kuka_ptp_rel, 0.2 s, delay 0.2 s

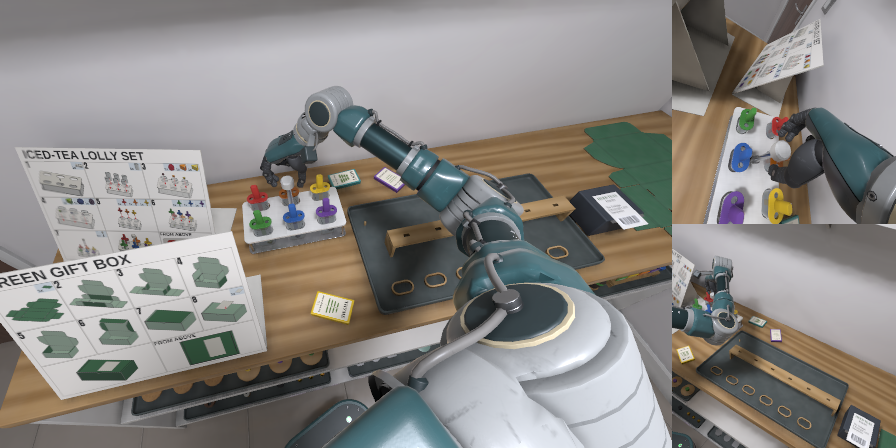R joints 39 47 -31 89 72 -70 -26, 588 -229 1069, 0 0 -100, 69 72 0, 46, tips 15 16 124, 24 77 126, 6 77 125, -10 40 66, -21 39 59. Torso joints 878. Base. Head -34 54. Camera 113 -47 1589, 48 -33 -82, -57 -82 0

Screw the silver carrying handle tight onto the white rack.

PTP_REL {A1 5.82, A2 -3.94, A3 -2.80, A4 -9.92, A5 4.30, A6 -10.12, A7 -19.13}
GRIP(46.2)
